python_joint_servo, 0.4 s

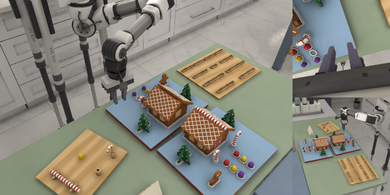R joints -49 110 87 123 72 83 -67, 621 -101 101, 0 1 -100, -12 -99 -1, 27. Torso joints 561. Base. Camera 1234 -487 781, -56 47 -68, 65 76 0
arm.servo_j([-0.850, 1.914, 1.516, 2.151, 1.252, 1.441, -1.170])
arm.gripper.move(0.027)
torso.move(0.561)
base.move(0.000, 0.000, 0.000)

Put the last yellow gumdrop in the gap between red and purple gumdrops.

arm.servo_j([-0.497, 1.854, 1.576, 1.904, 1.303, 1.484, -1.343])
torso.move(0.562)
